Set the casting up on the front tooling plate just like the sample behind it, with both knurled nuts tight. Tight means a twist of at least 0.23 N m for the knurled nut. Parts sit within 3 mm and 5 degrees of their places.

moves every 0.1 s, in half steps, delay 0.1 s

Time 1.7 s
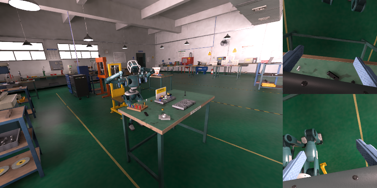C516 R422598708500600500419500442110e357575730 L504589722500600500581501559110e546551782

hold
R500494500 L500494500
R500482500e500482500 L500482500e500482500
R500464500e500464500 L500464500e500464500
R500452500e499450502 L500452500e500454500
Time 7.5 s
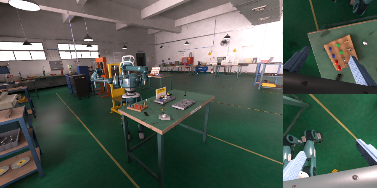C516 R357580639500600500401500488110e319559694 L446575613500600498593501536083e512534646

R488500499 L515530494497432498460
L516530492497432498465
L513530492495432496500
L514528495496434495500
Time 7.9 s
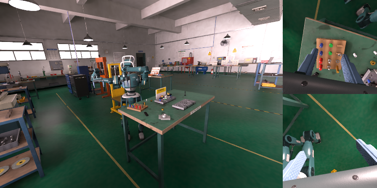C516 R355580638500600500401500488110e319559696 L449581612504600496565501576047e514533647

L514528495498434496500
L516530495499432494500
L516528495499432494500e492494504
L515528494499432494500
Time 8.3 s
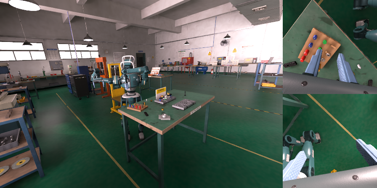C516 R355580638500600500401500488110e319558696 L452588611510600498521500598034e513533647

L513528492499434494500
L515530494501432496500
L514530495501432496500
L512532497502432494500
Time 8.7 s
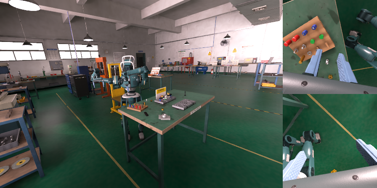C516 R355580638500600500401500488110e319559696 L455594610513599504471500596034e512533647

L512532497502434494500
L512530497504434495500
L514528498502434497500e501502498
L512528497502432497500
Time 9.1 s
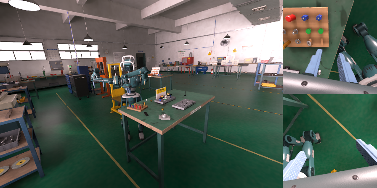C516 R355580638500600500401500488110e319559696 L458600609513598512430500571034e511535646

L512528497504432498500
L512530494506432499500
L512530494506432499500
L510530497506434499500
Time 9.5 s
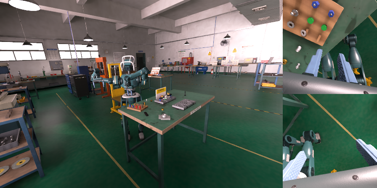C516 R355580638500600500401500488110e319559696 L460607608506598521404500528034e513537645

L510530497506434499500
L509530494506434499500
L509530494506432499500e516500502
L509530492504432501500
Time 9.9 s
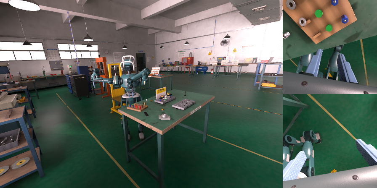C516 R355580638500600500401500488110e319559696 L462613607495597525402500480034e516539644

L509528492503432502500
L509530492505434504500e538516499
L509530492505434504500e540516500
L509536492505434504500e542518501
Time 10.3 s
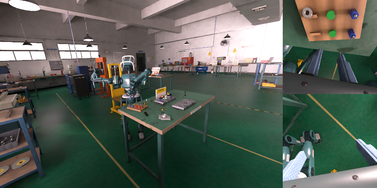C516 R355580638500600500401500488110e319559696 L464619605482596523423500436034e522540644

L509542492502436504500e539518502
L508546493502450504500e528520499
L505542496502468501500e518522496
L503528500502484501500
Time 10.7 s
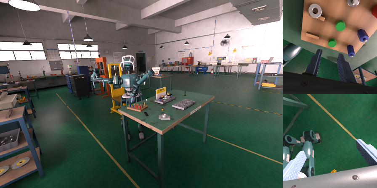C516 R355580638500600500401500488110e319559696 L466628604471595515455501410034e529544644

hold
hold
hold
hold
L495518496
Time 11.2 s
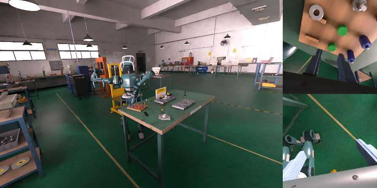C516 R355580638500600500401500488110e319559696 L466630604470594514459501409034e531546644

L492534494498502499500
L495538496
L500528497
L501516498
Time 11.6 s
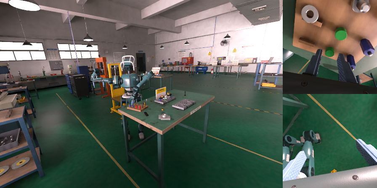C516 R355580638500600500401500488110e319559696 L465637603471595514459500409034e529549642

L500506500
hold
L500500500500500500466
hold
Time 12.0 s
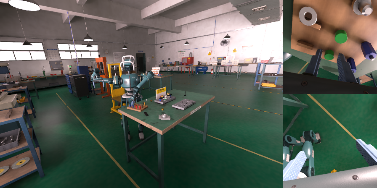C516 R355580638500600500401500488110e319559696 L465638603471595514459500409034e529550642

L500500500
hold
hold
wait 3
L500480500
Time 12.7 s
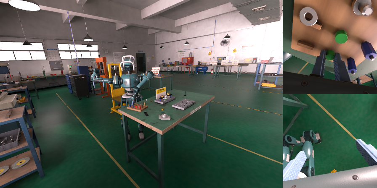C516 R355580638500600500401500488110e319559696 L465638603471595514459500409019e529550642

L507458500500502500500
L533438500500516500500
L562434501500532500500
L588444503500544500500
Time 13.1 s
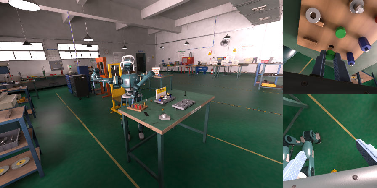C516 R354580638500600500401500488110e319559696 L468630603472595515454500411019e532547644

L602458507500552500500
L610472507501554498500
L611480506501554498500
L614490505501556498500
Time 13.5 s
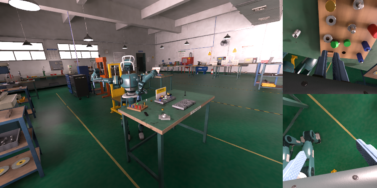C516 R355580638500600500401500488110e319559696 L488621604478595523427500432008e543546649

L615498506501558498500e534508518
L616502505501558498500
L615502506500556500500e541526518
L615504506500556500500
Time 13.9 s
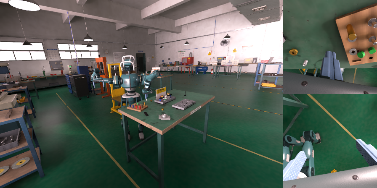C516 R355580638500600500401500488110e319559696 L512619605490595530405501467000e551548653

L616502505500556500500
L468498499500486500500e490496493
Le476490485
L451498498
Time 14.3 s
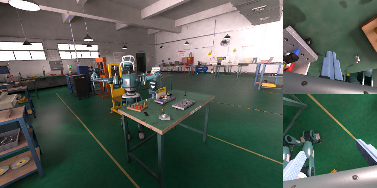C516 R355580638500600500401500488110e319559696 L527620606496595532401499489000e557551656

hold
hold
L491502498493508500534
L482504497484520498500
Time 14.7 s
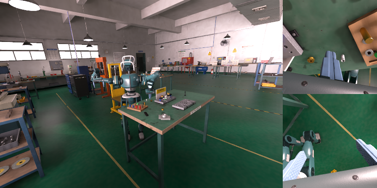C516 R355580638500600500401500488110e319559696 L521619606494595531402500481000e555550655

L472506494477532498500
L464508491468542499500
L459510492463548502500
L456508495464550505500
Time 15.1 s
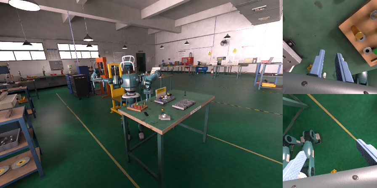C516 R355580638500600500401500488110e319559696 L516621604500599516400500502029e555548656

L455506494464548508500
L453506492463548512500
L450506493466548515500
L449506494468550519500e522514517
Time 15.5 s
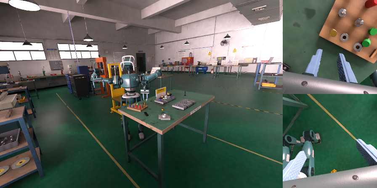C516 R355580638500600500401500488110e319559696 L506622603496599490407500538034e560548660

L446506495469550522500
L448504496470548523500
L448504499474548525500
L450504500476548529500
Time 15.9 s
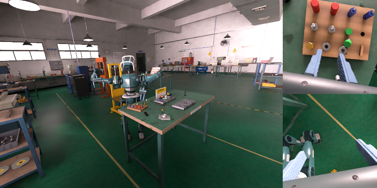C516 R355580638500600500401500488110e319559696 L495624602475593473427500568034e565553663

L448506503479548532500
L450508503483546530500
L460512503486536525500
L473516502491526518500
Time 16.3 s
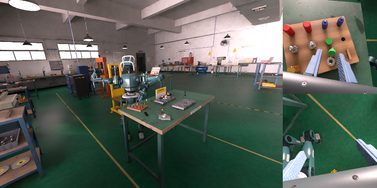C516 R355580638500600500401500488110e319559696 L484625602447580473455500589034e569564665

L487510500496514509500
L496504499
hold
hold
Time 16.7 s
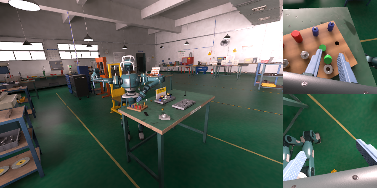C516 R355580638500600500401500488110e319559696 L480627602437574477466500594034e569570664

L503524502
L505544504
L505546504
L500532503
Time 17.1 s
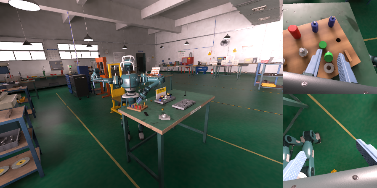C516 R355580638500600500401500488110e319559696 L481633603437574477466500594034e569572664

L499516502
L500506500
hold
L500500500502498501466
hold
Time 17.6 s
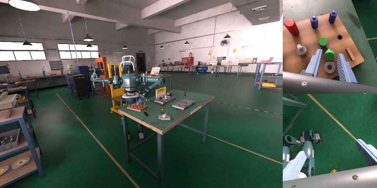C516 R355580638500600500401500488110e319559696 L481636603437574477466500594034e569574664

L500500500500500500500
hold
hold
hold
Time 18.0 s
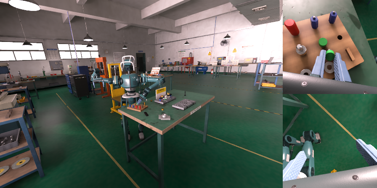C516 R355580638500600500401500488110e319559696 L481636603437574477465500594019e569574664

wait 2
L502484501e500488500
L499464502e502476504
L497438500501500496500
L494422501504498491500
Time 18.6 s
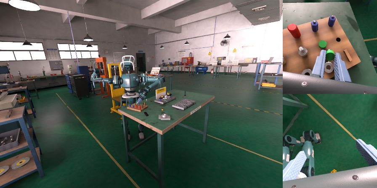C516 R355580638500600500401500488110e319558696 L481631603437574477465500594019e569571664

L491414498506498485500
L490422500508496479500
L490438500507498480500
L493458500505498486500
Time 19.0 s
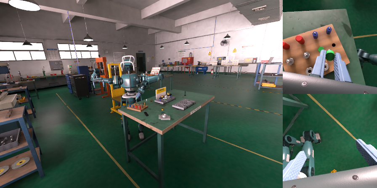C516 R355580638500600500401500488110e319559696 L479614603447582479463500593019e566560663

L496478499
hold
L500500500500500500500
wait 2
B499497501
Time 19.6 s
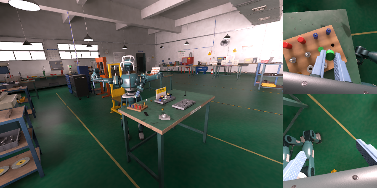C516 R355580638500600500401500488110e319559696 L479610603451585481463500593019e563556661

B498493502
B496488503
B494483504
B493478505
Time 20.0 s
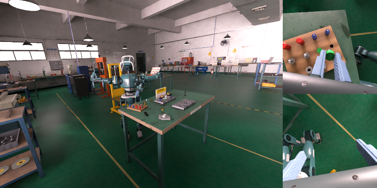C516 R352580638500600500401500488110e316559696 L476610604451585480462500593019e561556662

B492474506
B491471507
B489468508
B489466508
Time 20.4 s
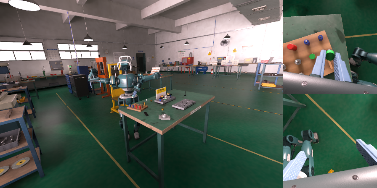C516 R343580639500600500401500486110e306559696 L468610606451585479461500592019e551556666

B488463509
B488462509
B487461510
B488462509
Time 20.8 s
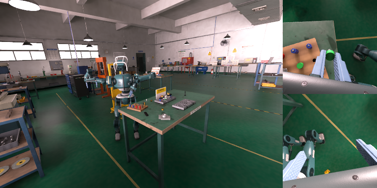C516 R329580639500600500401500484110e291559695 L455610610452585478458500591019e537556672

B488463509
B489464509
B489466509
B490469507
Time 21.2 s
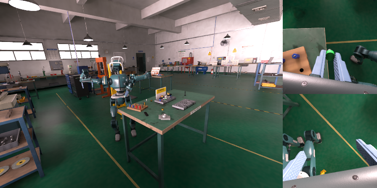C516 R315580639500600500402500481110e275559694 L441610613453585477456500590019e522556677

B491474506
B493477506
B494481505
B495485503
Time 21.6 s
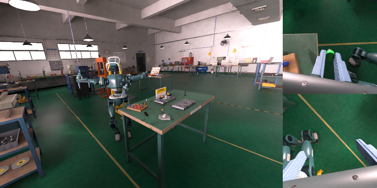C516 R305580639500600500402500479110e263559692 L431610615453585476454500589019e510556681

B497491502
B499496501
B501498501
B504496501
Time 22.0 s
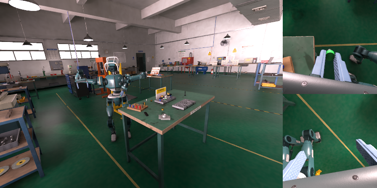C516 R300580638500600500402500478110e259559692 L427610616453585476454500589019e506556682

B508493502
B512489504
B515485505
B519482506
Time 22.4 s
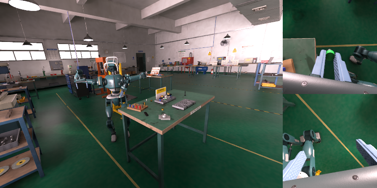C516 R299580634500600500403500478110e257559688 L426610613453585475453500588019e505556679

B522479506
B525477507
B528474508
B531471510
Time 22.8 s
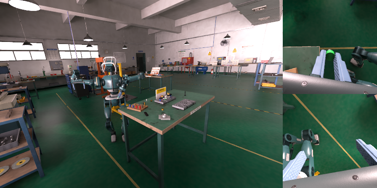C516 R295580622500600500403500476110e252559675 L422610603454585474451500587019e499556671

B534469510
B536467511
B538465511
B540464512
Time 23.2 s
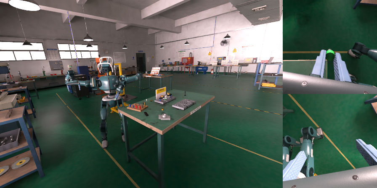C516 R288580603500600500404500473110e244559654 L416610587455585473449500586019e491556658

B541463512
B542461512
B543460513
B544460513
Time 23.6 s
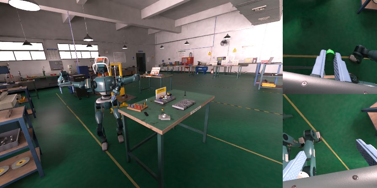C516 R282580579500600500405500470110e235559629 L410610568456585471446500584019e482556641

B544460513
B544460513
B543460513
B542462512
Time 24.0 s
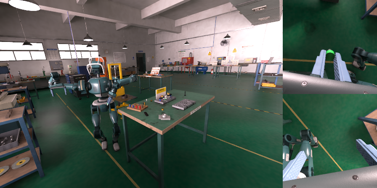C516 R275580553500600500406500466110e227559601 L404610547457585470443500582019e473556623

B540463512
B540464512
B538465511
B536467510
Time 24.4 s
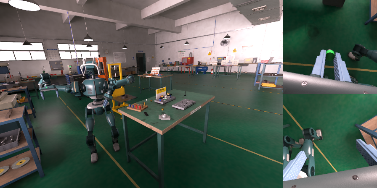C516 R270580529500600500407500463110e220559575 L399610527458585468440500580019e465556605

B533469510
B531472509
B528474508
B525477507
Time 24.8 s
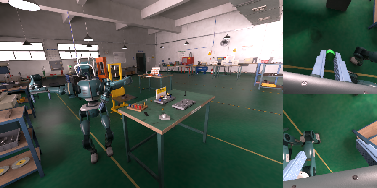C516 R266580508500600500408500460110e215559553 L395610511459585467437500578019e459556591

B522480507
B518483506
B515486505
B511490503
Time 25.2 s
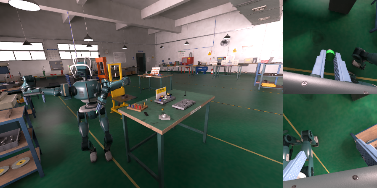C516 R264580494500600500409500458110e212559538 L393610499459585466436500577019e456556581

B507493502
B504496501
hold
B503499502
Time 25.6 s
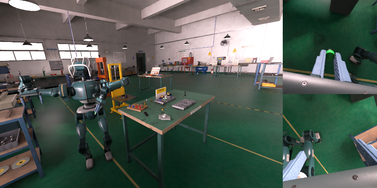C516 R263580489500600500410500457110e211559533 L392610495460585466435500576019e454556577

B507497506
B511494509
B514492511
B517490513
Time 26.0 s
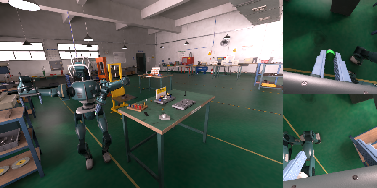C516 R265580486500600500410500456110e212559528 L394610494460585465434500575019e455556576

B521489516
B524488519
B527486521
B530484524
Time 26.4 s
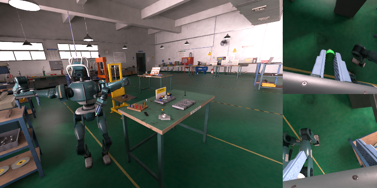C516 R270580474500600500412500452110e215559514 L398610487462585464431500572019e455556573

B533483526
B536482529
B540480531
B543478533
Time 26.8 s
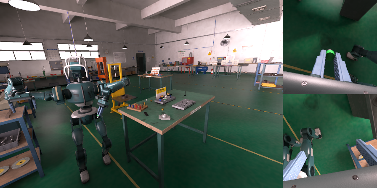C516 R279580454500600500416500446110e221559490 L405610477465585461426500567019e456556567

B546477535
B547476537
B550475539
B552474541
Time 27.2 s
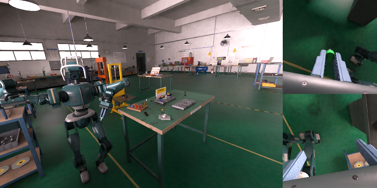C516 R294580428500600500422500437110e233559458 L417610464469585457419500559019e458556559

B555473542
B557472545
B560471547
B561470548
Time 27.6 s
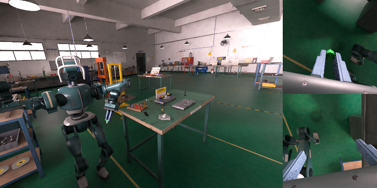C516 R315580399500600500431500428110e251559421 L433610451475585454412500548019e462556549

B563469548
B564469549
B565469551
B567468553
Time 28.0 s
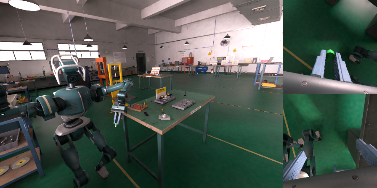C516 R343580370500600500442500419110e277559382 L453610438481585451406500535019e468556539

B568467553
B570466554
B570466554
B570467554
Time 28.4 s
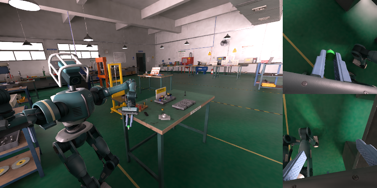C516 R379580343500600500455500411110e312559345 L477610427489585448402500520019e476556530

B570467554
B570466554
B571465555
B571466555
